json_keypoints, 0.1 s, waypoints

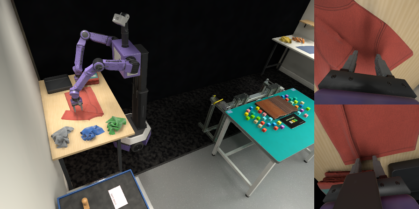R 478 -191 861, -1 0 -100, 100 -1 -1, 36. L 579 148 845, 0 0 -100, 100 0 0, 52. Base. Camera 688 1728 2219, -39 -65 -65, -89 46 8
{"right": {"points": [479.1, -190.6, 981.5, 450.1, -190.4, 861.7, 506.2, -190.7, 861.2]}, "left": {"points": [578.5, 148.1, 964.8, 614.3, 147.7, 844.9, 542.8, 147.9, 844.8]}, "base": [0.0, 0.0, 0.000]}

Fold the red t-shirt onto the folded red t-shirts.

{"right": {"points": [491.7, -189.7, 981.2, 463.9, -188.9, 861.1, 520.0, -189.3, 861.3]}, "left": {"points": [578.9, 147.6, 964.8, 614.7, 147.2, 844.8, 543.2, 147.4, 844.8]}}
